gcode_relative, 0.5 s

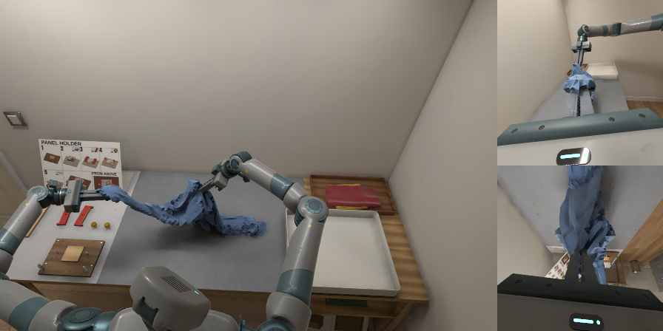R 738 58 293, 10 64 -76, -99 16 0, 6. L 629 396 354, 27 -95 -17, -96 -28 0, 3. Base. Camera -176 -174 1349, 71 3 -70, 6 -100 2

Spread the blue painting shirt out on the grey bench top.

T1 G91 G1 X-1.4 Y39.8 Z-80.7 A-5.2 B0.7 C2.3 S0.0
T2 G91 G1 X-5.8 Y27.6 Z-0.6 A0.0 B0.0 C0.0 S1.5
